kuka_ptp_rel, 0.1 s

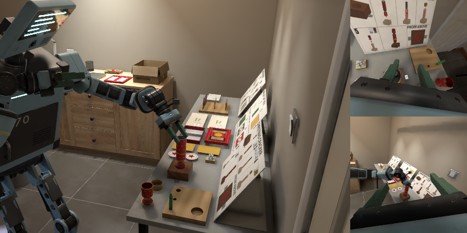R joints 79 20 -30 135 -117 65 -3, 383 22 1292, 34 94 -7, 86 -28 43, 110. L joints 54 53 -26 108 -136 69 26, 597 366 995, 72 -7 -69, -10 -100 0, 50. Torso joints 460. Camera 1175 -595 1561, -49 78 -39, 84 54 2

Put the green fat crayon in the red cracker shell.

R: PTP_REL {A1 0.04, A2 -0.04, A3 -0.03, A4 0.03, A5 -0.06, A6 0.04, A7 0.06}
L: PTP_REL {A1 1.00, A2 -2.50, A3 -1.83, A4 -1.72, A5 -0.10, A6 -1.14, A7 -2.35}
L: GRIP(43.7)
